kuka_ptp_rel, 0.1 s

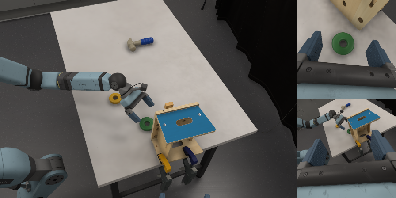R joints 27 41 7 105 -70 80 -36, 567 -383 423, 32 93 -19, 94 -34 -10, 94. L joints 27 21 -33 92 -126 55 -27, 661 106 91, 46 -66 -60, -82 -57 0, 94. Torso joints 305. Camera 396 -525 1049, 25 56 -79, 93 -36 4

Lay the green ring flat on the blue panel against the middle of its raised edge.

L: PTP_REL {A1 -0.04, A2 -0.55, A3 -0.37, A4 -1.44, A5 0.02, A6 -0.98, A7 -0.87}
